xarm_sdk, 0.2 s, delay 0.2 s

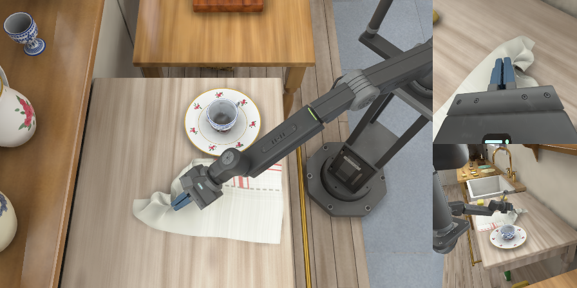R 758 -229 55, 84 -23 -49, -13 -97 21, 2. Camera 862 46 1039, -27 -30 -92, -72 70 -2
arm.set_servo_cartesian([757.7, -228.6, 54.9, 156.7, -57.4, 12.1])
arm.set_gripper_position(18)

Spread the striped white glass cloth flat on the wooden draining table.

arm.set_servo_cartesian([765.4, -183.0, 48.4, 149.7, -53.7, 26.5])
arm.set_gripper_position(24)
